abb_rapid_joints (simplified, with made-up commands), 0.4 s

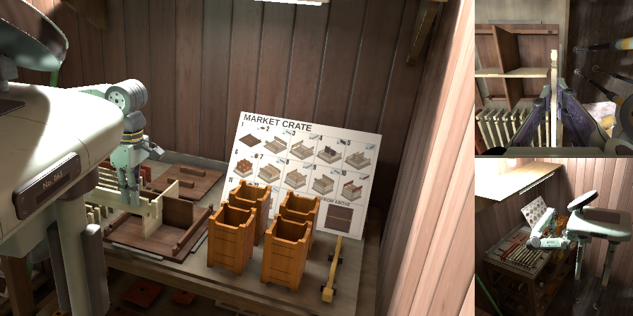R joints -53 105 44 141 44 104 -1, 417 -86 162, 0 -1 -100, -99 15 0, 8. Torso joints 602. Base. Camera -379 -470 663, 90 15 -41, 19 -98 6
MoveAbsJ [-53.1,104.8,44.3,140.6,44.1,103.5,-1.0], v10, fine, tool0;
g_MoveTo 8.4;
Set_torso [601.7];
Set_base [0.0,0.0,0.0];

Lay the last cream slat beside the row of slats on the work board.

MoveAbsJ [-77.8,103.4,43.4,141.1,43.8,105.4,23.1], v300, fine, tool0;
g_MoveTo 0.0;
Set_torso [600.4];
Set_base [-0.3,-0.1,0.0];
